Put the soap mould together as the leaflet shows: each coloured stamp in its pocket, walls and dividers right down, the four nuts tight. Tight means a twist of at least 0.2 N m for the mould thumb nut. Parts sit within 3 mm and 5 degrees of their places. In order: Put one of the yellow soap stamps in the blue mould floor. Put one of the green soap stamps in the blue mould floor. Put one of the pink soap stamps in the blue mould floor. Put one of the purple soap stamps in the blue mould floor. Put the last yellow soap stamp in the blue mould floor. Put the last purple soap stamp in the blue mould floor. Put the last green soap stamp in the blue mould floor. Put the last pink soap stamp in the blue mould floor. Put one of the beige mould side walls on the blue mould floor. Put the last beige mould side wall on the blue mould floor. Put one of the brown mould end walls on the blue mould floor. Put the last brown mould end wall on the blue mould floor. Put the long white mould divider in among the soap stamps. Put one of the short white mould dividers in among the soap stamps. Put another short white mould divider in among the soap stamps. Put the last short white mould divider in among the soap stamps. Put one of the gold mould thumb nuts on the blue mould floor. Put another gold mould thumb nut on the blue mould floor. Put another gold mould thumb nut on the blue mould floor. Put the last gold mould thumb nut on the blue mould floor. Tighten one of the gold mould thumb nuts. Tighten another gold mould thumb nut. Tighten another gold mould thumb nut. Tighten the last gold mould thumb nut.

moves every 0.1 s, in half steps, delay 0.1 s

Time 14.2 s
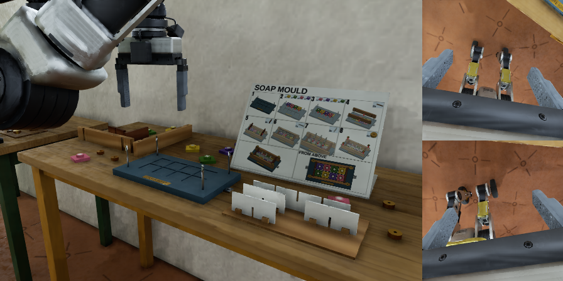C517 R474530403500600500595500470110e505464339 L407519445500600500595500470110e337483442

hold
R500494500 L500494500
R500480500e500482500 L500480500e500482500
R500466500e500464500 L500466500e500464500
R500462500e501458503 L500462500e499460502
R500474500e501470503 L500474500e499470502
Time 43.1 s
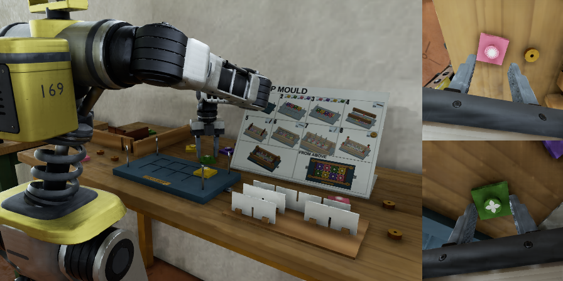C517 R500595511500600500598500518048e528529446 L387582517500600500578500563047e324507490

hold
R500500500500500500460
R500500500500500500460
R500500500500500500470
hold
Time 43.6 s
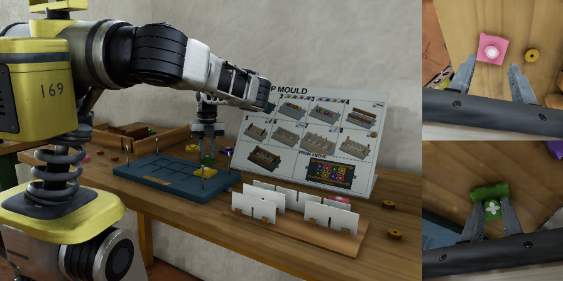C517 R500595511500600500598500518024e528529446 L387582517500600500578500563047e324507490

R500500500
R500488500
R500476500
R500470500
R500472500
R500482500
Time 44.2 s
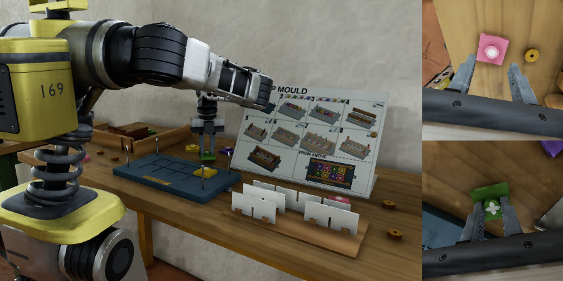C517 R500591511500600500598500519024e529528445 L387582517500600500578500563047e324507490

hold
hold
hold
R494490487500510500500
R488478470500524500500
R479474446500540500500
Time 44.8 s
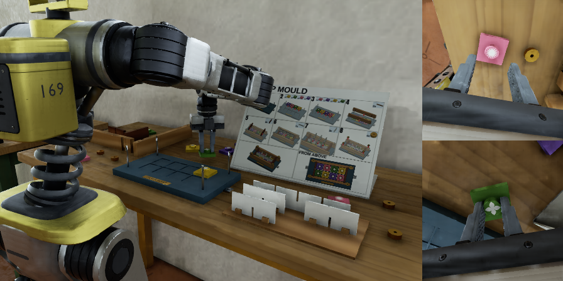C517 R499588509500600500599500513024e531526444 L387582517500600500578500563047e324507490

R474476433500548500500e531498469
R477484440500542500500e525498473
R484488458497532501500e515498482
R486494467497526501500
R487492465500526500500
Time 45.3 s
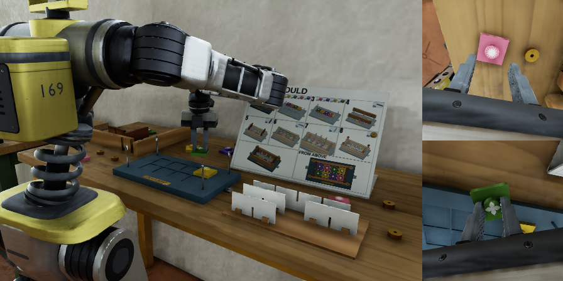C517 R494583496500600500598500481024e536526438 L387582517500600500578500563047e324507490

R481492448500536500500
R475490435500548500500
R477498440500544500500
R484508458497532501500
R490508479497516501500
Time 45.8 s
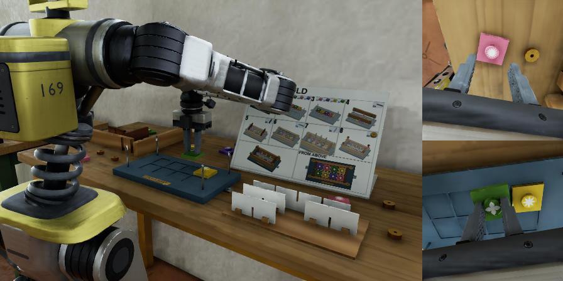C517 R488581483500600501586500449024e539528432 L387582517500600500578500563047e324507490

hold
hold
R500500500
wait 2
R500514500 L500516500
R500528500 L501532498
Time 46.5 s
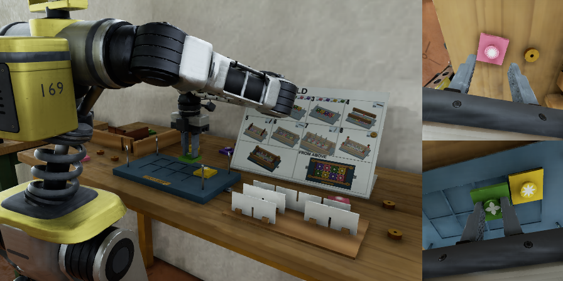C517 R487582481500600500582500443024e540529431 L387582517500600500578500563047e324507490

R501536498 L501548498
R500532500501498498500 L501554498
R500526500 L499548497
R500518500 L498534499
R500512500 L499518502
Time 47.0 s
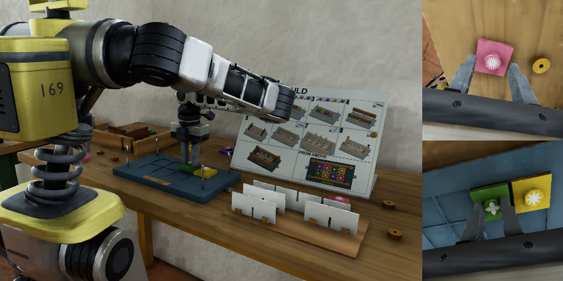C517 R487591481501600500583500444024e538533430 L387594517500600500578500563047e326511492

hold
hold
hold
L500500500500500500460
L500500500500500500460
L500500500500500500461
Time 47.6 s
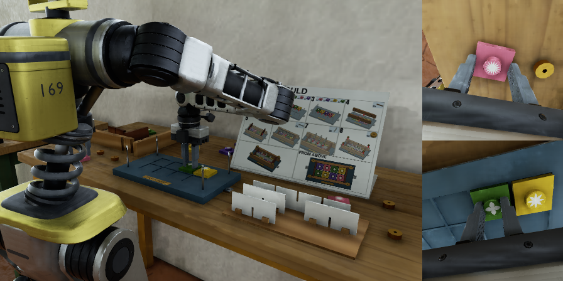C517 R487591481501600500583499444024e538533430 L387596517500600500578500563039e327511492

hold
L500494500
L500482500
L502472501
L502470501
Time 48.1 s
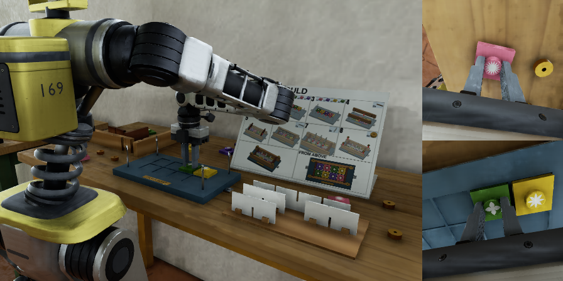C517 R487591481501600500583499444024e538533430 L387594517500600500578500563024e326510492

L500478500
L500488500
hold
hold
hold
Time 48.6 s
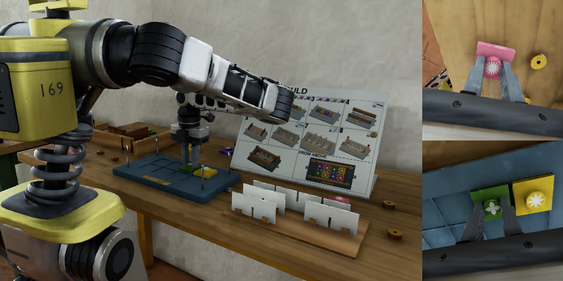C517 R487591481501600500583499444024e538533430 L387589516500600500578500563024e325509491

R500504500500500500514 L521498495500498500500
R500504500500500500512 L543494488500496500500e525498526
L571490479500494500500e545496544
R501500498 L593488474500490500500
R501486498 L605488468500490500500
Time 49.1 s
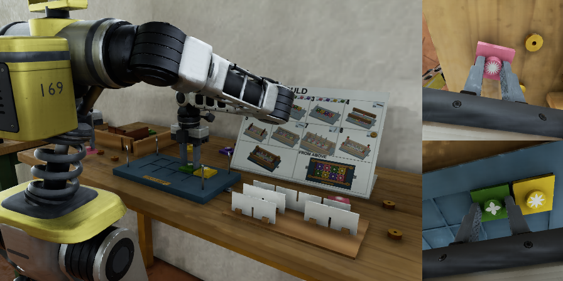C517 R487591481501600500583500444036e538533430 L398588513500600500576500565024e330509496

R506468496e511480500 L608486467501490498500
R526454482e527470480 L608484467499490497500
R550452467e541466453 L608484467498490499500
R566456458 L610484466500490500500
R567462456499500502500 L609486465500490500500
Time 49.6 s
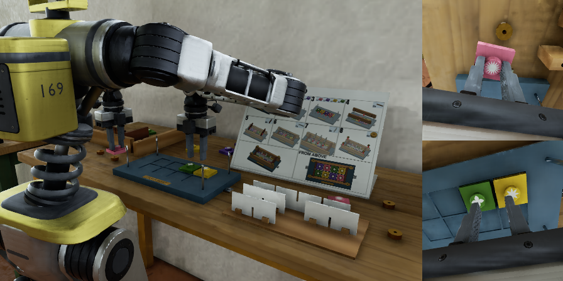C517 R494582476501600500583500444036e543528426 L427584504500600500569500572024e354511510

R554472464 L608486467501490498500
R537480475 L608486467501490498500e611498511
R525488484 L610486468500490500500
R523488485 L607488469500490500500
R534484476 L605494470501490498500
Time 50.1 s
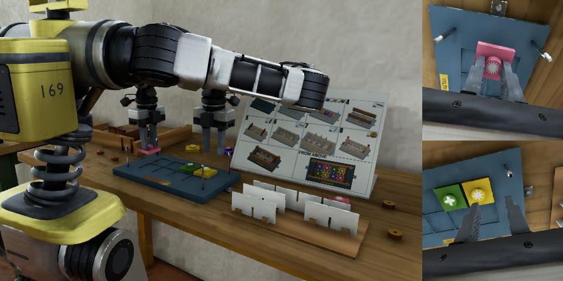C517 R505576468500600500583500444036e550523412 L456580495499600500562501579024e385511514

R548478469 L598500470501492498500
R561472461 L572510477501494498500
R565470458 L543518486501496498500
R551478465 L518514496
R534490476
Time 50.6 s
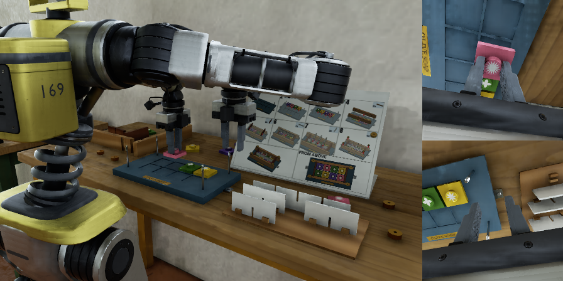C517 R519569458500600500583500444036e554517397 L475582489500600500557500582024e406514509

R519498488
hold
hold
hold
L500514500
L500528500499500502500
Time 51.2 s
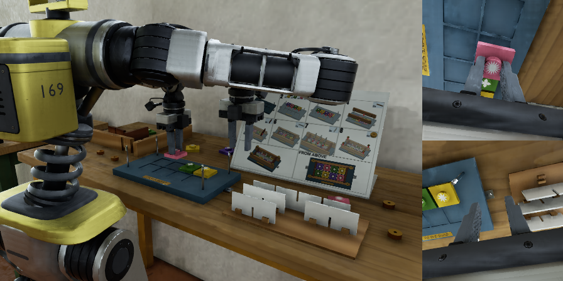C517 R522569456500600500583500444036e554515391 L475583489501600500557500582024e407515508

L500536500
L500532500
L500526500
L500520500
L500512500
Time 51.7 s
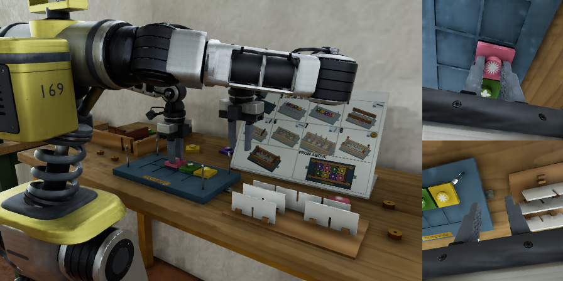C517 R522569456500600500583500444036e554515391 L475590489500600500557500582024e407519508

hold
R500500500
hold
L500502500498500499515
L500502500498500499512
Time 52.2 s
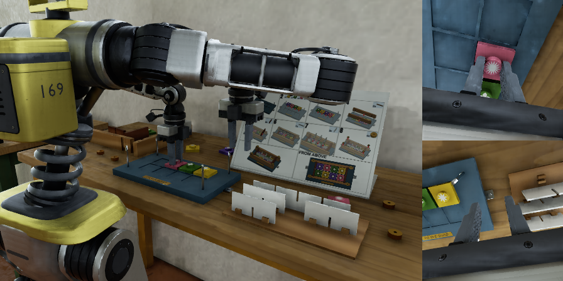C517 R522569456500600500583500444036e554515391 L475591489500600500557500582029e407519507

R499500504 L498500499
R495502519503502499500 L498484499
R488504538506504496500 L494466504
R479508563508506495500e494510562 L468458518
R473512584511508493500 L436462534
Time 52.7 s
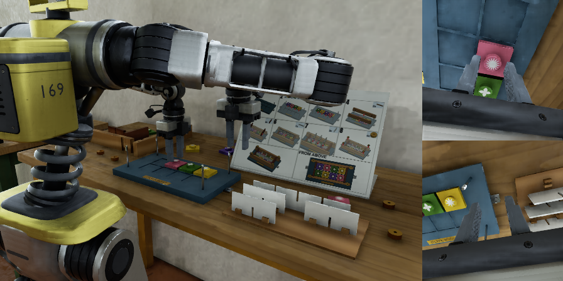C517 R521569462502600502582500442036e554516395 L474587489500600500557500582036e406518508

R471512598512508490500 L416468544
R471512602512508490500 L410472548
R472512605514508490500 L410474548
R474514606514508490500 L408474547
R476514606515508488500 L408476547
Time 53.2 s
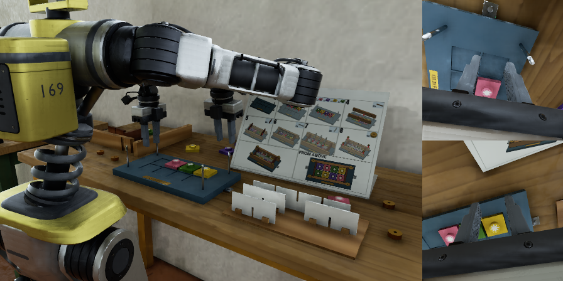C517 R514573488511599513577500436036e548521418 L452579501501600500557500582036e384511514

R480512606515508488500 L407476549
R487512604512508490500e452502572 L408476547
R495510596512508490500 L408476547
R502508575510506491500 L410476548e418482474
R506506553508504495512 L410476548e422482469
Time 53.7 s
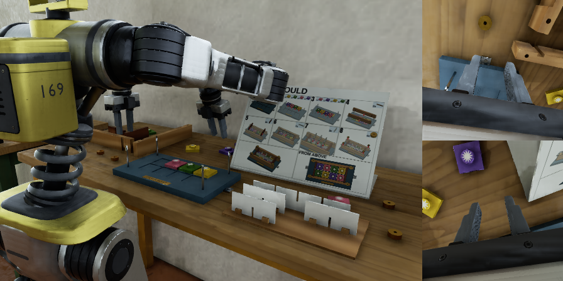C517 R510576515522595522572500431036e536523439 L427572515501600499557500582036e358507511

R510504538506504496500 L413478545e427488467
R512504530505502498500 L418484542501498503500e438490467
R517508540506502496500 L437494532
R523516553507504494500 L458502521
R518524545504504495500 L481504512500500500500
